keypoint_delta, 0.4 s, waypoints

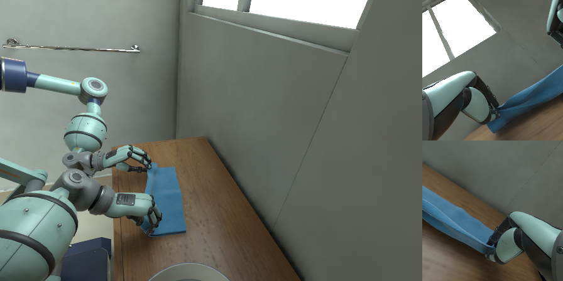R -110 509 365, 26 96 6, 94 -26 21, 4, tips 15 34 125, 21 53 126, 4 54 125, -12 47 122. L -168 498 576, 82 54 19, -53 84 -12, 3, tips 15 -35 125, 21 -53 125, 4 -54 126, -12 -48 122. Camera 548, 6 53 84, 99 -11 0

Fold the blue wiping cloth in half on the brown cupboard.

R500500500505498501496501500t500504499i500497499m500499500r500501500 L501500500501496500497504499t499497499i501501500m500500500r500500500
